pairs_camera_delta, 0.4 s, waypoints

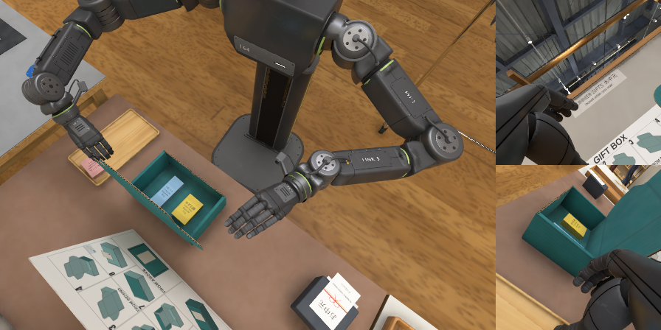R -416 -53 824, -5 42 90, 73 63 -26, 48, tips 13 9 105, 18 69 105, 3 70 106, -11 71 102, -23 72 92. L -13 111 558, -72 67 19, 34 10 93, 81, tips 13 10 103, 18 -89 104, 3 -90 105, -11 -90 102, -24 -88 86. Base. Camera 861, 6 -42 -91

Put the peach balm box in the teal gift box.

R: position x=-50 y=+26 z=+11 rotation rx=+0.0 ry=+0.1 rz=+1.0 grip=+1 thumb thumb_x=+0 thumb_y=-1 thumb_z=+0 index index_x=+0 index_y=+0 index_z=+0 middle middle_x=+0 middle_y=+0 middle_z=+0 ring ring_x=+0 ring_y=+1 ring_z=+1 little little_x=+0 little_y=+0 little_z=+0 | L: position x=+1 y=+0 z=+0 thumb thumb_x=+0 thumb_y=+0 thumb_z=+0 index index_x=+0 index_y=+0 index_z=+0 middle middle_x=+0 middle_y=+0 middle_z=+0 ring ring_x=+0 ring_y=+0 ring_z=+0 little little_x=+0 little_y=+0 little_z=+0 | base forward=+0 left=-1 turn_left=+0.0
